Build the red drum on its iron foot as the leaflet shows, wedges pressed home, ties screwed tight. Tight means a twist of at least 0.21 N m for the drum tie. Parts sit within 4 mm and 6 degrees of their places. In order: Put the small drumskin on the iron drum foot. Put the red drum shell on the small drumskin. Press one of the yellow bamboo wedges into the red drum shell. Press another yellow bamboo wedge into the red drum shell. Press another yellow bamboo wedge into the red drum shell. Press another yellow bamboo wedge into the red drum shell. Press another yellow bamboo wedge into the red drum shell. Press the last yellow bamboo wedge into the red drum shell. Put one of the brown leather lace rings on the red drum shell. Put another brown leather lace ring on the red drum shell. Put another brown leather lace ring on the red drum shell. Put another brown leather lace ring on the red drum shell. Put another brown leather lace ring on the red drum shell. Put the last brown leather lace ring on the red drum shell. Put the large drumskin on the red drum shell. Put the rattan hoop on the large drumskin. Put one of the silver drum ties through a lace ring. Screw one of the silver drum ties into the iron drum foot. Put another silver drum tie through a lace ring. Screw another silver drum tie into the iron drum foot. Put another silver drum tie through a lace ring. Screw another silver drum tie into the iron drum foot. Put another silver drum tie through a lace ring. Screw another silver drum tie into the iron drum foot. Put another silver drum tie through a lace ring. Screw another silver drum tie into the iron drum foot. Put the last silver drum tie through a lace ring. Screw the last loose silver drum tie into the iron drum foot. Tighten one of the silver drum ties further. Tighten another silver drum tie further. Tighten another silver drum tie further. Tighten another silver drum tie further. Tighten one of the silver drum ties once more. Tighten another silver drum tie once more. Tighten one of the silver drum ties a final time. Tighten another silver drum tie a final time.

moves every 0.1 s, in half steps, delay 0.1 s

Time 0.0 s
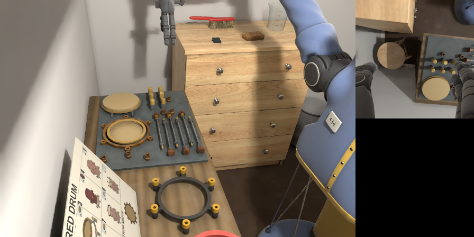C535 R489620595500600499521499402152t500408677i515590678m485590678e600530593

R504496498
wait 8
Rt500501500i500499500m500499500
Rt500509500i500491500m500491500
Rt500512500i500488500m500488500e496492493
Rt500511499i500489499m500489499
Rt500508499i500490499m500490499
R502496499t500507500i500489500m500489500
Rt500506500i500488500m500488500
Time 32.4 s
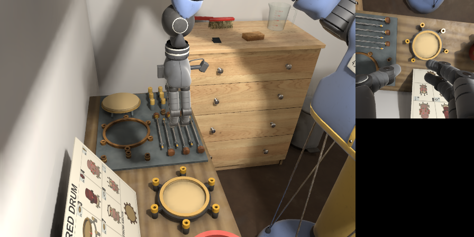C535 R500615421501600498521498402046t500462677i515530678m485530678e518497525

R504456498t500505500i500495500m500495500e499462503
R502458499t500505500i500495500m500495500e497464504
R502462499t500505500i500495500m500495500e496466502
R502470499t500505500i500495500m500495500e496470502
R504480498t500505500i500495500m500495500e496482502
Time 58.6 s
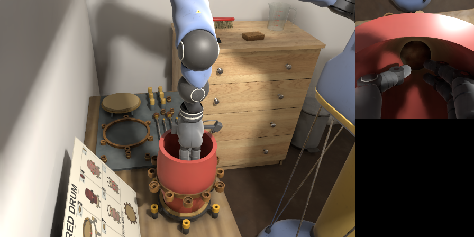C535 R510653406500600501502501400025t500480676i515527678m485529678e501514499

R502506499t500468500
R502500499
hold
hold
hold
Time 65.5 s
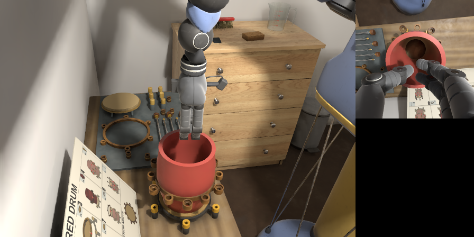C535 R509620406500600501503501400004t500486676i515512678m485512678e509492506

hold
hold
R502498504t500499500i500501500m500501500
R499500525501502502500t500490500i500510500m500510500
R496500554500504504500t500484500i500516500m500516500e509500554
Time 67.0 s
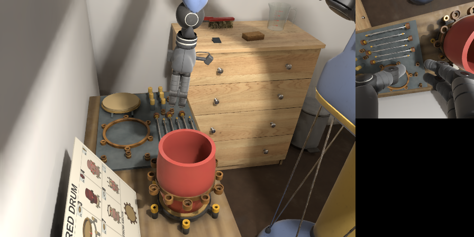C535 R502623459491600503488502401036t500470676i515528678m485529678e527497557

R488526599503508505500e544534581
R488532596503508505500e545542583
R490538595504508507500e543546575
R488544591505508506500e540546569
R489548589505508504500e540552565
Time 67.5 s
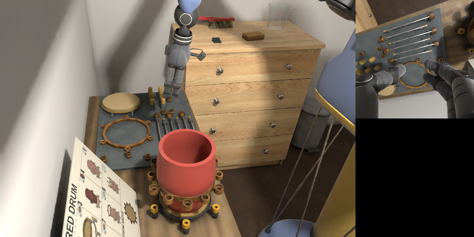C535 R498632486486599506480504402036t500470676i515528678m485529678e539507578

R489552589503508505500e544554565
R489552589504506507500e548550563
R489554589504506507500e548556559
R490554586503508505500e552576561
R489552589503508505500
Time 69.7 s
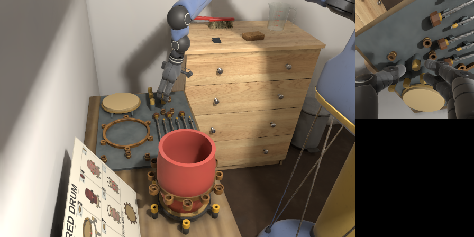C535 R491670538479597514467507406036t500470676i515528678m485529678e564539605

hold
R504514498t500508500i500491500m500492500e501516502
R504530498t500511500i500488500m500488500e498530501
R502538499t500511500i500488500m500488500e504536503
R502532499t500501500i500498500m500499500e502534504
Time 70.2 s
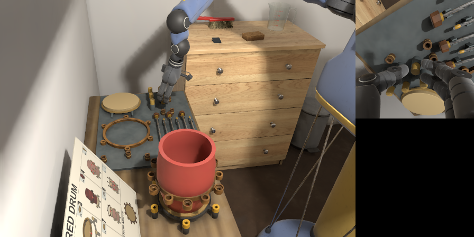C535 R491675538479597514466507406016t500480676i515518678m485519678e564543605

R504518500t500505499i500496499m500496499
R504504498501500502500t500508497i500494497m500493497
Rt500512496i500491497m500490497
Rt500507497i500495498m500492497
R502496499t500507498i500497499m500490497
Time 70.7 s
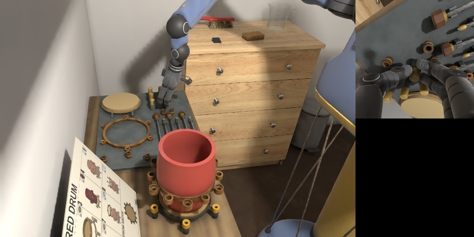C535 R491678538479597515466507406008t500484675i515510676m485519678e563546605

R502492499
R502476499
R504456498i500499500m500489496
R501448497
R502452499
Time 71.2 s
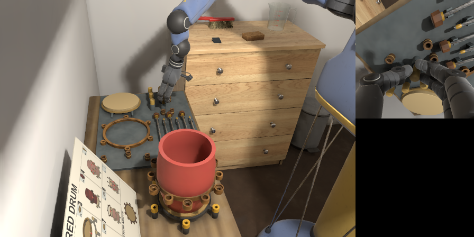C535 R491671538478597514466507406008t500484676i515509675m485519678e566544607

R502470499t500508497i500498500m500487496
hold
hold
Rt500509497i500498500
R505494493t500510496i500497499m500485495
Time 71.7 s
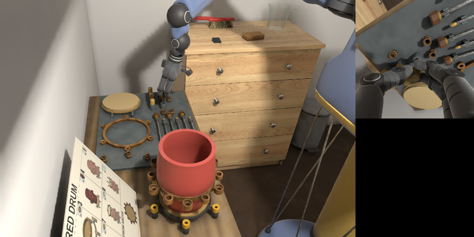C535 R491668538479597515466507406006t500484676i515507675m485519679e567544607

R514484475500502500500t500511496
R524472450500504500500i500498499m500484494
R534462426500504500500t500510496e459482474
R542456411500504500500e448476464
R544452406500504500500t500508497i500501500m500486495e442474458
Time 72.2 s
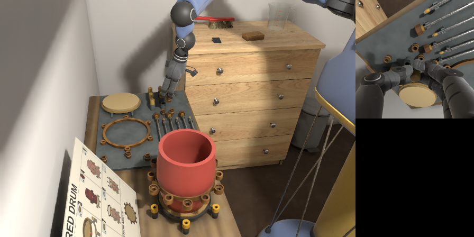C535 R497661524479597515464506407004t500485676i515505674m485519679e558540601

R544452406500506500500e437474451
R544450406m500485494e432470443
R544452406501504497500t500508497e426452430
R545454407501506497500e424422418
R545454407501506497500e427408405
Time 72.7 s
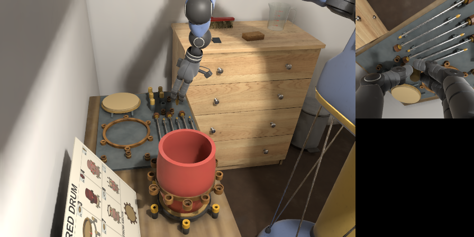C535 R508648499479597516460506409005t500485676i515506674m485519679e538527583

R545452407501504497500e435428408
R544452406501504497500e440448409
R544452406499506498500e444452400
R544454406499506498500e450452398
R546452405499506498500e456452397
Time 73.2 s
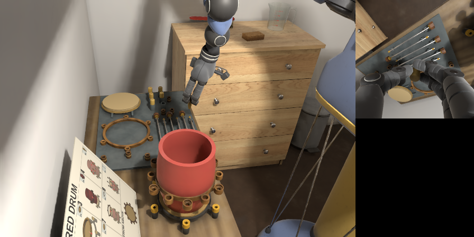C535 R519636474480597517455507411005t500485676i515506674m485519679e521509555

R545452403e462454391
R544456401499504498500e467456391
R543460399499506498500e471460387
R542466398499506498500e475466385
R539472397499506498500e480474387
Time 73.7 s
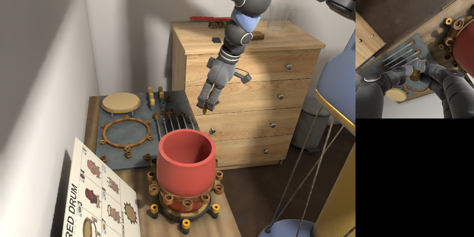C535 R530626448481597518451507413005t500485676i515506674m485519679e511496521

R535478397499506498500e486478388
R531484399e501456383
R529490400499504498500e510450383
R529494398500506500500e519446375
R528498396500506500500e522456381
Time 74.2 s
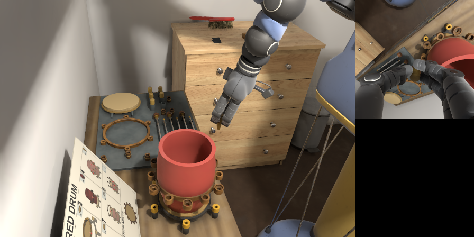C535 R538622421483597520447508416005t500485676i515506674m485519679e511484485

R528496392497506499500e535450383
R526500392497506499500e536460390
R521502392497504499500e526488397
R510514392497504499500e510518410
R493528398497504499500e502536420
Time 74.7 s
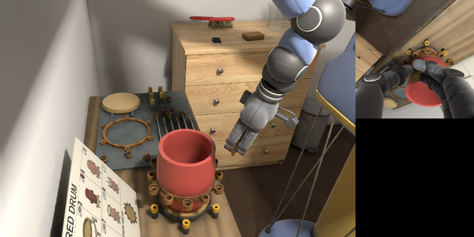C535 R543624392484597520443508418005t500485676i515506674m485519679e519477454

R468546420498504501500
R444560448498502501500
R434568473
R436568494e473554500
R451556509e472554515
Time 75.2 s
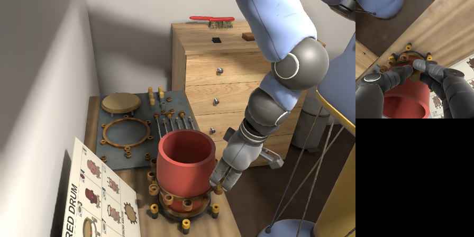C535 R529640379485597521441508420005t500485676i515506674m485519679e515491443

R472540519e471550526
R487524518
R497508511
hold
hold
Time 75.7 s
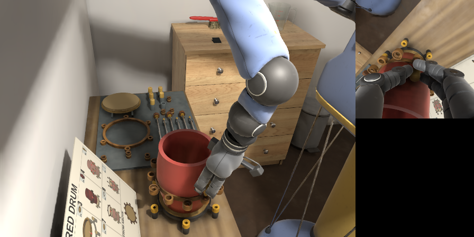C535 R525646382484597520441507419005t500485676i515506674m485519679e511497447

hold
hold
hold
R502500499
hold
hold
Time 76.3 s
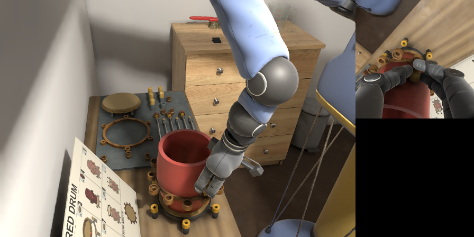C535 R525646382484597520441507419005t500485676i515506674m485519679e511498447

R502500499t500507498m500484494
R502508499503500496500
R502520499504500494500
R502530499
R502534499502500499500i500501501m500486495
R502528499t500507497m500487495
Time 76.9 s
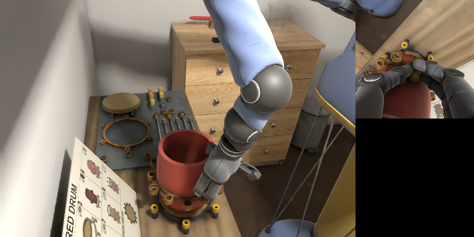C535 R525652383487597521442510419006t500484677i515506674m485518679e510503446

R504522498
R504518498i500501500m500488495
R502512499t500506498
R502506499
Rt500508497i500499500m500486495
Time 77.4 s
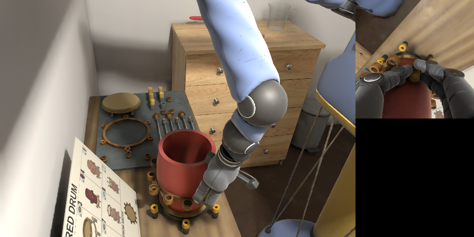C535 R525657382487597522442510419006t500484676i515507675m485518678e509506444

R503498501t500509497m500485495e499498503
R503494501t500510496i500498499e501494502
hold
Rt500508497i500499500m500485495
hold
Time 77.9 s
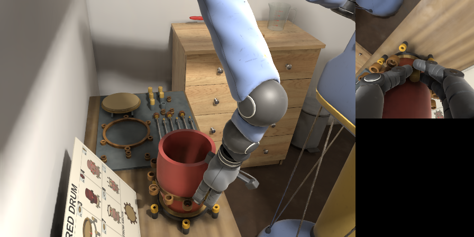C535 R525656382487597521442510419006t500484676i515505675m485518678e509506444

hold
Rt500504499m500492498
R500494500t500501500m500501500
Rt500499500i500502500m500502500
Rt500498500i500503500m500503500
Rt500496499i500505500m500503499
R504498498t500492499i500513501m500507499
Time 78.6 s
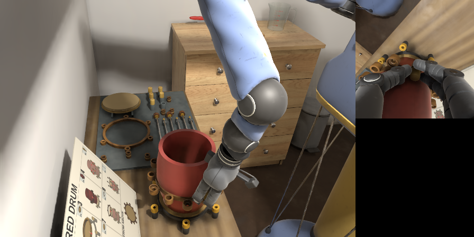C535 R525656383487597521442510419010t500482677i515507675m485521679e509505445

Rt500489499i500518502m500508499
Rt500491500i500516502m500505500
Ri500510502
Ri500505501
R504486495i500503501
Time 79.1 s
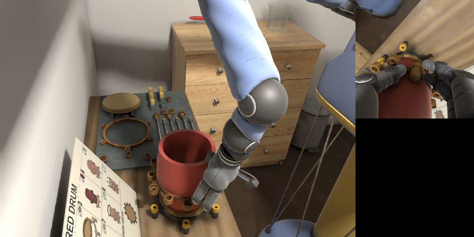C535 R525656383487597522442510419035t500470676i515526677m485528678e509505444

R509462491
R528446497
R560446507e512464505
R582454521e513466500
R595458528e513470498
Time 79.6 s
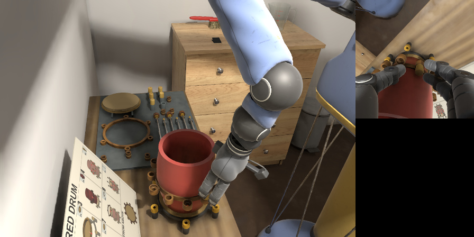C535 R533645383487597521442510419036t500470676i515528678m485528678e512497445

R589464542e506474508
R575468563e500478527
R549474583501500497500e493480553
R522484599e486482579
R496490606502498499500
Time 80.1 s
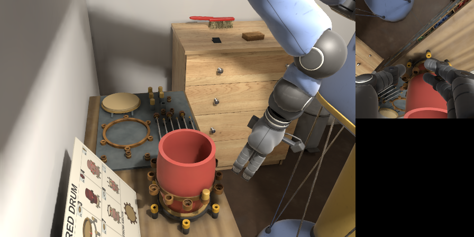C535 R552637399487597521442509419036t500470676i515528678m485528678e512489455

R480496607
R472498604
R471498602e487498619
R471498600500498500500e498496618
R468500600e500500623
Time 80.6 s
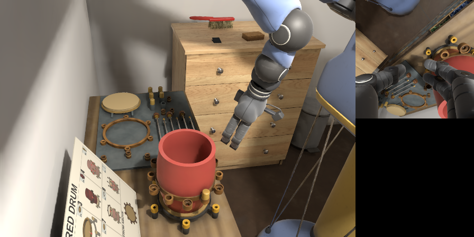C535 R545637428487597521443509418036t500470676i515528678m485528678e509488485

R465502599e503510629
R461506599e508516631
R455510597501498502500e514520632
R453512593e520524631
R449516589e525530631
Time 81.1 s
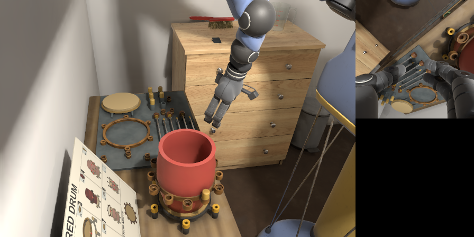C535 R534639455486597520444509417036t500470676i515528678m485528678e513492521

R445520586e530532624
R443522586501498502500e534534620
R442524584e539536615
R441526582e541538611
R441526582e544540603
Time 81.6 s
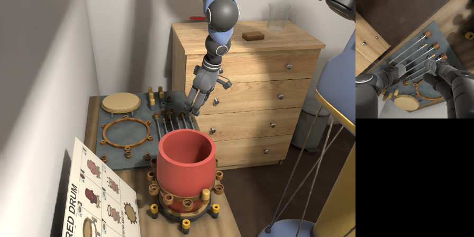C535 R518646479486597519445509417036t500470676i515528678m485528678e522500552

R439524583502498504500e546536593
R439524583e547536588
R438524581500498504500
R442524579e553570594
R442524579e557592599
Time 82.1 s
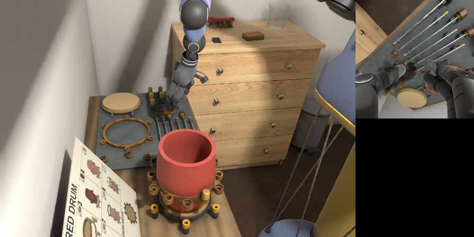C535 R502653502484597519446508416036t500470676i515528678m485528678e536512576

R441526582e554584583
R439526583501498502500e555574573
R438522581e551558559
R442526579e542554546
R445530573500498504500e538552539
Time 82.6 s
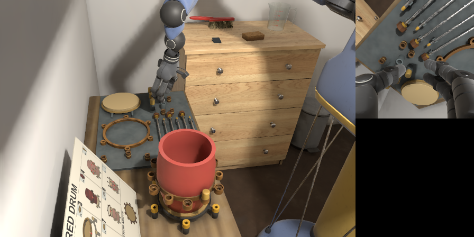C535 R486661526485597518447507415036t500470676i515528678m485528678e549530593

R459536557e523542524
R481536528e506532508
R493528504e498524501
Re498520501
R502500495
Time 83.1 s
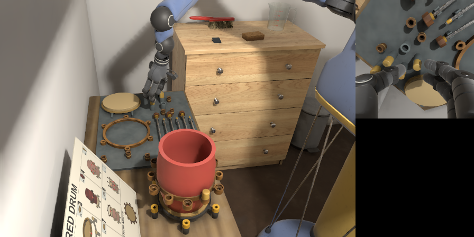C535 R478671536483597518448507415036t500470676i515528678m485528678e551537596

hold
hold
hold
hold
R503494496
hold
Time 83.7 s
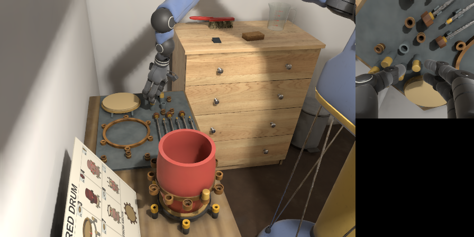C535 R478671536483597518448506415036t500470676i515528678m485528678e551537596

hold
hold
R502512499t500507500i500493500m500492500
R502528499502500499500t500511500i500488500m500488500
R501534497t500511500i500488500m500488500e490528494
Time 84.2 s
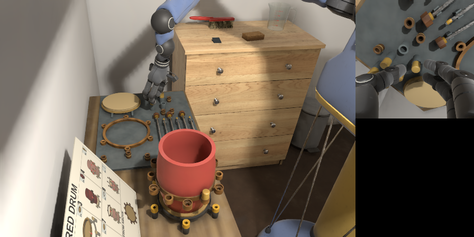C535 R478674535483597518448507415025t500476676i515523678m485523678e550539595

R501528497t500501500i500499500m500499500e498536501
R504514500t500504499i500497499m500496499e503530505
R504502500t500507497i500495497m500493497e505512504
Rt500512496i500491497m500490497
Rt500508497i500494498m500492497
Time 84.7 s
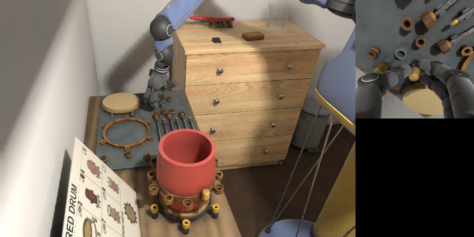C535 R478678536483597519448507415011t500483675i515514676m485518678e550543596

Rt500504499i500498500
R504494498t500501500i500503501m500494498
R504476498
R501456497
R501446497i500500501m500493498
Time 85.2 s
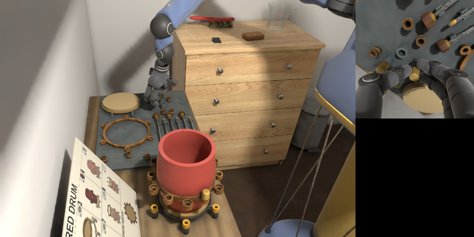C535 R478674535483597519448507415011t500482676i515514676m485519678e551542597

R502450499
R504470498t500504499i500498500
Rt500503499i500499500m500494498
hold
hold
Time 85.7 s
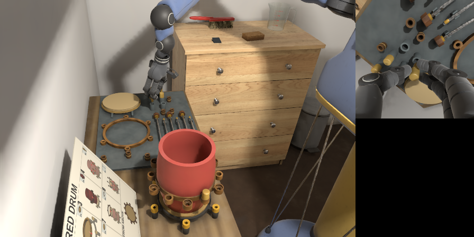C535 R478668535483597519448507415011t500482676i515513677m485518678e553540598

R518490477500496500500t500504499m500493498
R534482453500490500500t500506498i500498499m500492497e492492493
R550474432500484500500m500491497e488490490
R559472418500480500500t500507498i500497499m500490497e484490486
R564472414500480500500t500508497e476488479
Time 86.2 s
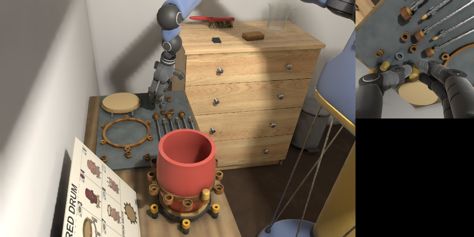C535 R487663522481597516457507410009t500483676i515511676m485518678e550538595

R563472412502480499500t500509497i500496499m500488496
R563470412499480498500t500510496m500486495
R564472411499480498500t500511495i500496498m500484494
R564472414499480498500t500512495i500496498m500483494e458484458
R563472412499478498500t500513495i500495498m500481493e451462444
